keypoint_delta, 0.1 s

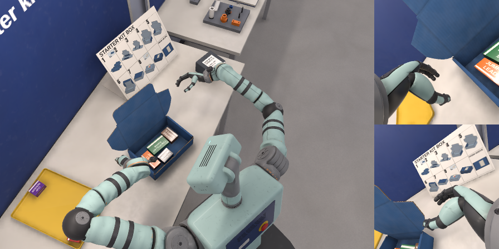R -20 1158 895, -72 28 -64, -59 25 77, 50, tips 13 8 105, 18 71 105, 4 71 105. L -245 1220 518, -4 100 4, 77 5 -63, 49, tips 13 -9 105, 18 -70 105, 3 -70 105. Base. Camera 2137, 0 86 51, 100 0 0

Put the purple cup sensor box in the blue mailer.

R500500500497501503502499496t500500500i501500500m500500500 L455500486503501498495501502t500501500i500499500m500500500 B500500500
